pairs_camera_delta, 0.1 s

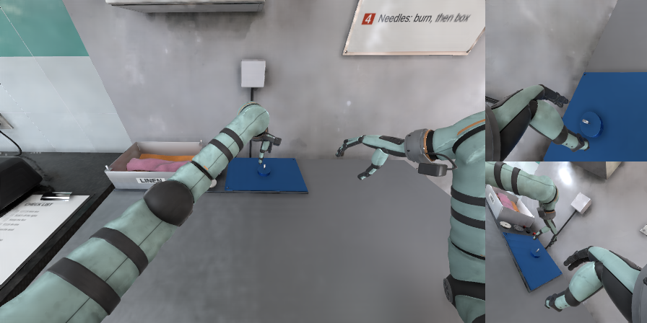R 280 6 418, -25 63 74, -39 -76 52, 62, tips 13 2 105, 18 77 105, 3 77 105. L 83 -24 604, 0 80 60, -46 53 -71, 70, tips 13 2 105, 18 -80 107, 3 -82 105. Base. Head 1 27. Camera 447, -1 -79 -61

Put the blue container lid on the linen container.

R: position x=+0 y=+0 z=+0 grip=+1 middle middle_x=+0 middle_y=+1 middle_z=+0 | L: position x=+3 y=+14 z=+12 rotation rx=+0.1 ry=+0.0 rz=-0.1 grip=-1 thumb thumb_x=+0 thumb_y=-1 thumb_z=+0 index index_x=+0 index_y=-3 index_z=-2 middle middle_x=+0 middle_y=+1 middle_z=+0 | base forward=+0 left=+0 turn_left=+0.0 | head pan=+0.1 tilt=+0.1
